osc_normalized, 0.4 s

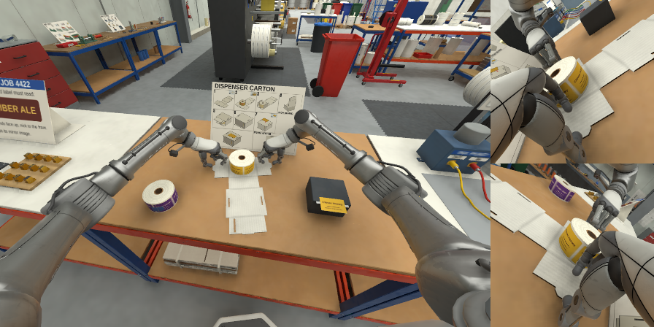R 704 -164 875, 0 19 -98, 2 98 19, 20, tips 16 25 122, 17 76 123, 7 47 80, -11 43 71. L 710 63 878, 0 -20 -98, 0 98 -20, 20, tips 16 -25 122, 17 -76 124, 7 -47 80, -11 -44 71. Base. Camera 139 -8 1428, 72 -7 -69, -9 -100 0

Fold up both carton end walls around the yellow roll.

[-0.003, -0.005, -0.045, -0.020, -0.008, -0.001, 0.61, 0.000, 0.000, 0.000, 0.000, 0.000, 0.000, 0.000, 0.000, 0.000, 0.000, 0.000, 0.000, 0.000, 0.000, 0.000, 0.000, 0.000, 0.000, 0.61, 0.000, 0.000, 0.000, 0.000, 0.000, 0.000, 0.000, 0.000, 0.000, 0.000, 0.000, 0.000, 0.000, 0.000, 0.000]
